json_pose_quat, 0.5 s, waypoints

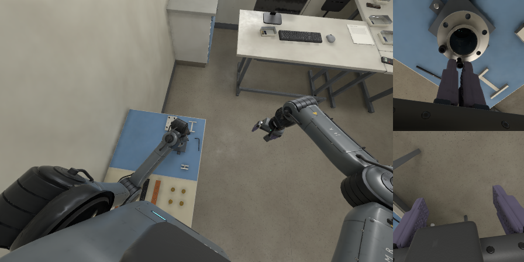R 587 -195 233, 0 0 -100, 0 -100 0, 94. L 373 209 120, 0 0 -100, 65 76 0, 9. Base. Camera 207 25 933, 29 16 -94, 47 -88 0
{"right": {"position": [0.587, -0.195, 0.233], "rotation": [0.000, -1.000, 0.000, 0.001], "gripper": 0.094}, "left": {"position": [0.373, 0.209, 0.120], "rotation": [0.000, -0.348, -0.938, 0.000], "gripper": 0.009}, "base": [0.000, 0.000, 0.000]}

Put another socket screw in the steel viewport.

{"left": {"position": [0.372, 0.208, 0.110], "gripper": 0.020}}
